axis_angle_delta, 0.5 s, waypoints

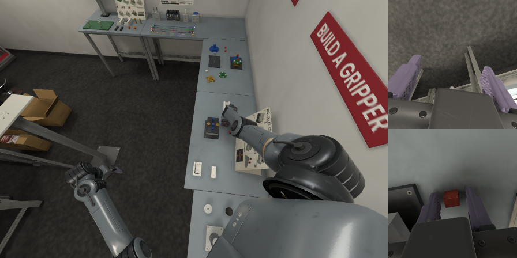R 335 -634 880, 0 0 -100, -84 -55 0, 42. L 587 174 1116, 0 0 -100, 0 -100 0, 94. Base. Camera 200 -49 1851, 29 -35 -89, -77 -64 0

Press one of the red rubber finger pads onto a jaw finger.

right position: 0.0 0.0 0.1; rotation: 0.23 -0.97 -0.01 0.1; gripper: 0.0
base: 0.0 0.0 0.0
